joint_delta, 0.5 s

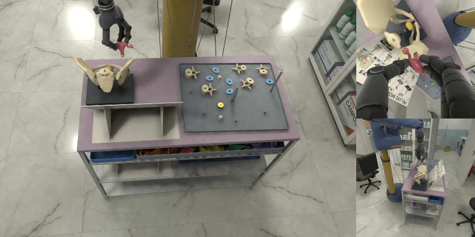R joints 75 132 -85 129 -71 7 -12, 199 -731 1201, 14 6 -99, -20 98 3, 26, tips 0 -25 177, 15 17 176, -15 29 178. Torso joints 938. Base. Camera 1033 -1204 2159, -34 38 -86, 66 75 6

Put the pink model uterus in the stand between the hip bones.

R519514370416578452372485t500508498i500500500m500487497 T498 B500500500
